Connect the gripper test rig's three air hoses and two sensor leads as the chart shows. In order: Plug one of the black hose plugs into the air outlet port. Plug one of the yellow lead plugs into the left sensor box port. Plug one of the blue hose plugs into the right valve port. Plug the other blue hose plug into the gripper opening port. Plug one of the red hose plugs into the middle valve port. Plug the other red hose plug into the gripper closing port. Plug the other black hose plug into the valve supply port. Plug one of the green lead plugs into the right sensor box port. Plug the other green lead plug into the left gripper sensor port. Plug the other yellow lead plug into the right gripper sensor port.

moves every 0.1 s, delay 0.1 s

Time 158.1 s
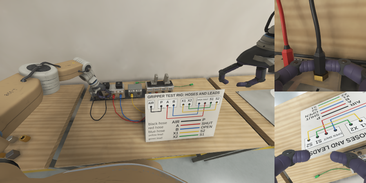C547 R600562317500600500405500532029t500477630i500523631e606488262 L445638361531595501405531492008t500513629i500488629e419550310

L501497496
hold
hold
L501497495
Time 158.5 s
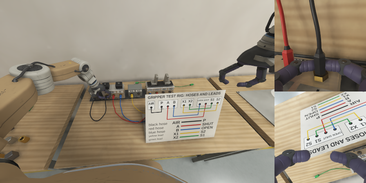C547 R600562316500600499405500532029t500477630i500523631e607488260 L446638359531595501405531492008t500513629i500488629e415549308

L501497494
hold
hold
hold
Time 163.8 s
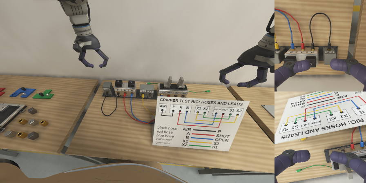C547 R600562315500600499405500532029t500477630i500523631e607488260 L454562347500600500400500503028t500523630i500478631e433490294

B500501566
B500500571
B500500574
B500501577
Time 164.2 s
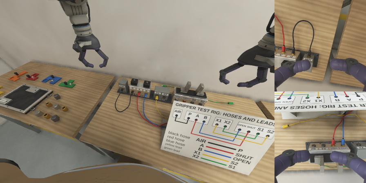C547 R600562315500600499405500532029t500477630i500523631e607488260 L454562347500600500400500503028t500523630i500478631e433490294

B499501581
B499501582
B500501586
B500501585
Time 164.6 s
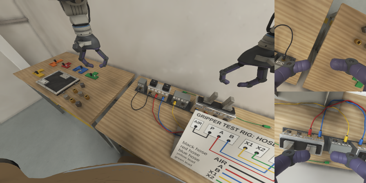C547 R600562315500600499405500532029t500477630i500523631e607488260 L454562347500600500400500503028t500523630i500478631e432490294

B499501587
B499500586
B500500586
B500501585
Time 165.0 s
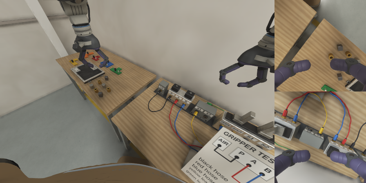C547 R600562315500600499405500532029t500477630i500523631e607488260 L454562347501600500400501503028t500523630i500478631e432490293

B499501583
B499501580
B500501575
B500500573
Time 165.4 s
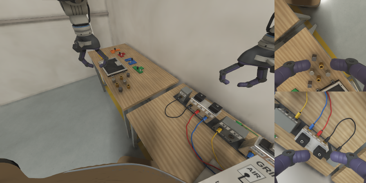C547 R600562315500600499405500532029t500477630i500523631e607488260 L454562347501600500400501503028t500523630i500478631e432490294

B500500568
B500501563
B499501559
B499500553
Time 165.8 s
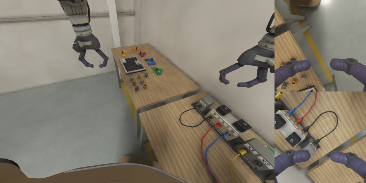C547 R600562315500600499405500532029t500477630i500523631e607488260 L454562347500600500400500503028t500523630i500478631e432490294

B500500547
B500500540
B500500534
B500500527
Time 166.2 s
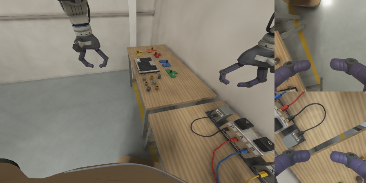C547 R600562315500600500405500532029t500477630i500523631e607488262 L454562347501600500400501503028t500523630i500478631e432490293

B500501521
B500501514
hold
hold
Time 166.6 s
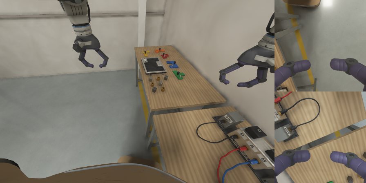C547 R600562315500600499405500532029t500477630i500523631e607488260 L454562347500600500400500503028t500523630i500478631e433490294

hold
R512502495505494502500
R524506493509488503500
R535512493509485504500
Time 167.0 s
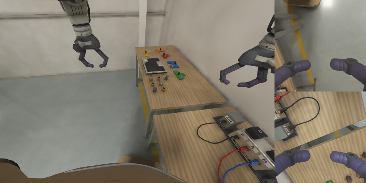C547 R602562315499600502404499529029t500477630i500523631e610488258 L454562347500600500400500503028t500523630i500478631e433490294

R541518495506484504500
R542525496500486504500e519522503
R540530494496489504500e511523513
R538532485499488504500e521527499
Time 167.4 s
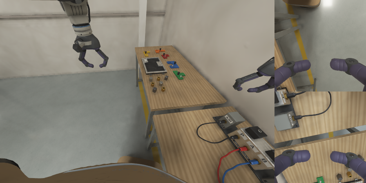C547 R618570314491599509401490507029t500477630i500523631e623495252 L454562347500600500400500503028t500523630i500478631e432490294

R536530475505486505500e534532478
R537529469508485504500e537535468
R537527469509486501500e529531470
R536526474507487499500e519526477
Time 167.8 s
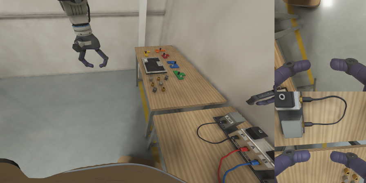C547 R634584305482598510402483487029t500477630i500523631e636508244 L454562347500600500400500503028t500523630i500478631e432490294

R536526477505487497500e513524485
R536525478503488495500e509521491
R537525475501488495500e507521494
R537524471500489496500e505518497
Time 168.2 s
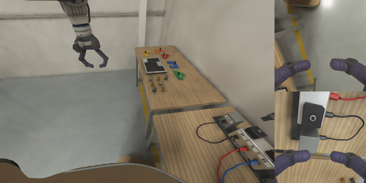C547 R648595297481597514406486470029t500477630i500523631e642519235 L454562347500600500400500503028t500523630i500478631e432490294

R535523468499489496500e503514500
R533520465498490497500e502513502
R530518463497491499500
R525515463497493500500
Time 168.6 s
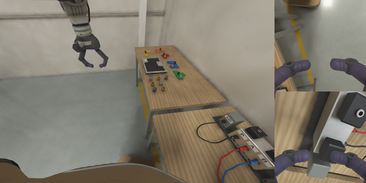C547 R666606283484598510412491453029t500477630i500523631e644526234 L454562347500600500400500503028t500523630i500478631e432490294

R521513465497495500500
R518511466497497500500
R516511466497499500500
R516513462497501499500
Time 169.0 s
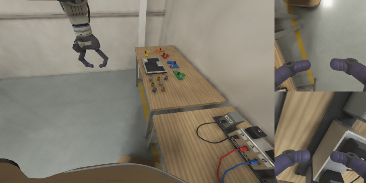C547 R676613268482598505416487447029t500477630i500523631e645530235 L454562347500600500400500503028t500523630i500478631e432490294

R518516457496503498500
R519520453496505496500e503519490
R517522456497507494500e505518480
R515523460498510493500e504514472
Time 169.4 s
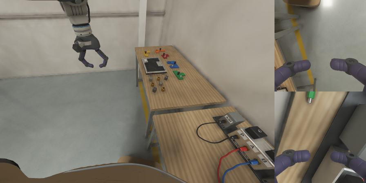C547 R685621250484599501414487451029t500477630i500523631e646536232 L454562347500600500400500503028t500523630i500478631e432490294

R513523465499511492500e503512469
R511526470499510491500
R509526475499508492500
R505525484500506495500
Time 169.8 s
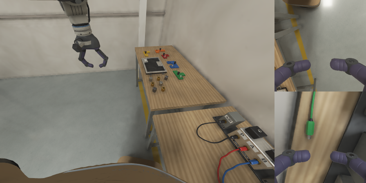C547 R691632235495600500407495464029t500477630i500523631e647541219 L454562347500600500400500503028t500523630i500478631e432490294

R502520492501503497500
R499511497
hold
hold
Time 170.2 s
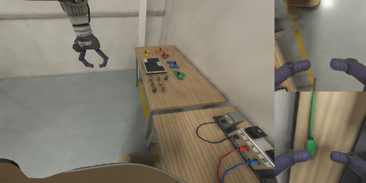C547 R693642231499600500405499470029t500477630i500523631e647543216 L454562348500600500400500503028t500523630i500478631e432490295

hold
R499498499
hold
R498498498500501500500
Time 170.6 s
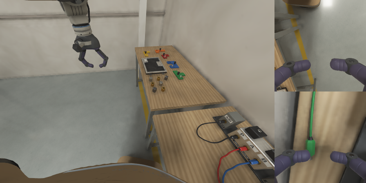C547 R694642231500600500405500470029t500477630i500523631e647543216 L454562348500600500400500503028t500523630i500478631e432490295

R497497497500502500500
R496497497t500490501i500511502
R497498498t500487508i500520514
Rt500483514
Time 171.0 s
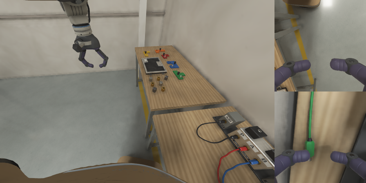C547 R693642230500600500404500471034t500474630i500525632e647543215 L454562347500600500400500503028t500523630i500478631e432490295

Rt500488512
hold
hold
hold
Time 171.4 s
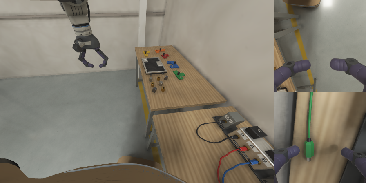C547 R693642230500600500404500471069t500457645i500543645e647543215 L454562348500600500400500503028t500523630i500478631e432490295

hold
hold
hold
R499500499
R499505499
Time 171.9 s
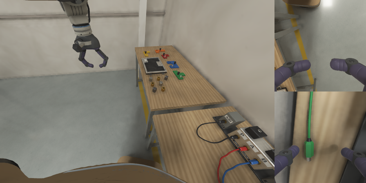C547 R693642230500600500404500471070t500457645i500543645e647543215 L454562348500600500400500503028t500523630i500478631e432490295

R498508499
R498507499
R498505499t500502500i500496500
R499503500t500508500i500488499
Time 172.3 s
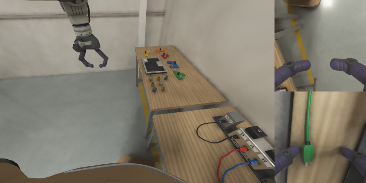C547 R693646230499600500404499471069t500457645i500543645e647544216 L454562347500600500400500503028t500523630i500478631e432490295

R499502499t500504494i500496494
R498501499t500509499i500487498
R498502499t500521494i500473491
R498502499t500531488i500460481
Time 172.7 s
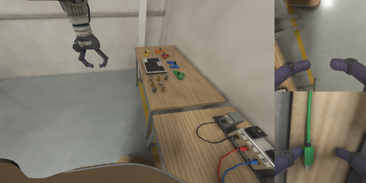C547 R693647230500600500404500471050t500464642i500531642e647545217 L454562347500600500400500503028t500523630i500478631e432490295

R497504499t500521491i500475488
R498502499t500483502i500518496
R498501499t500483495i500526496
R499502499t500479493i500528495
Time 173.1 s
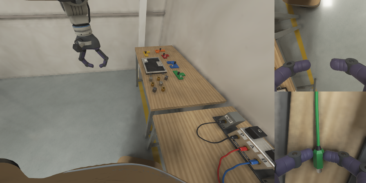C547 R693648230500600500404500471022t500478636i500517632e647545218 L454562347500600500400500503028t500523630i500478631e433490294

R500502499t500486495i500509499
R500500499t500497499i500499501
Rt500500501i500495502
Rt500503499
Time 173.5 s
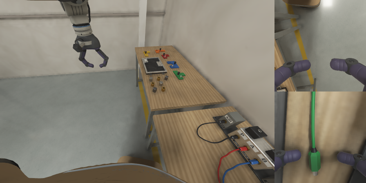C547 R693650230501600500404501471052t500463631i500532630e647546218 L454562348500600500400500503028t500523630i500478631e433490295

Rt500503499i500498500
Rt500503499
Rt500503500
hold
